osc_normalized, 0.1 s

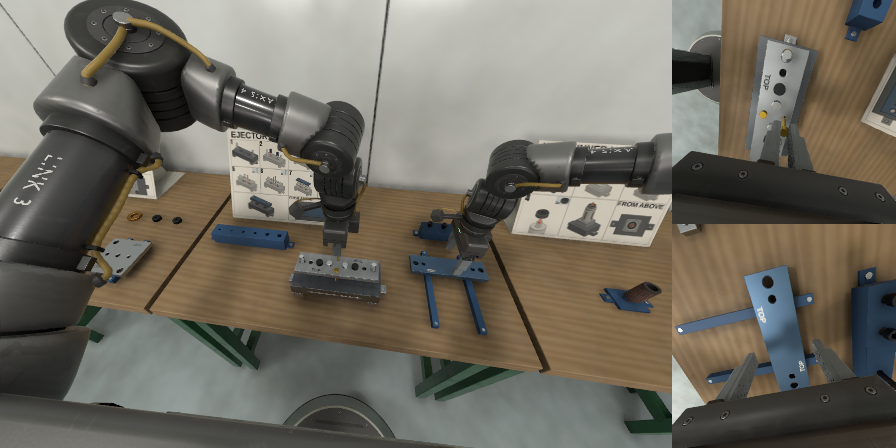R 519 -283 72, 0 0 -100, 100 -5 0, 76. L 466 32 147, 0 0 -100, 100 -5 0, 11. Base. Camera 131 7 578, 69 6 -72, 9 -100 0

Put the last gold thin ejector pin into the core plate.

[0.000, 0.000, 0.000, 0.000, 0.000, 0.000, -0.38, -0.002, -0.001, -0.015, 0.000, 0.000, 0.000, 0.85, 0.000, 0.000, 0.000]
